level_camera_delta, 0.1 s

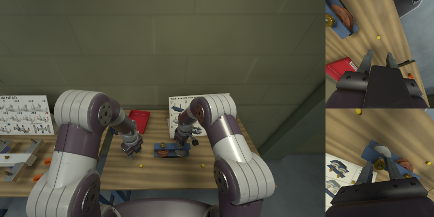R 111 704 429, 0 100 1, -73 1 -68, 43. L -144 665 347, 1 100 1, -65 1 -76, 43. Base. Camera 834, 0 70 72, 100 0 0

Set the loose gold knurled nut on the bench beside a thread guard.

R500500500500553501500 L500500500 B500500500
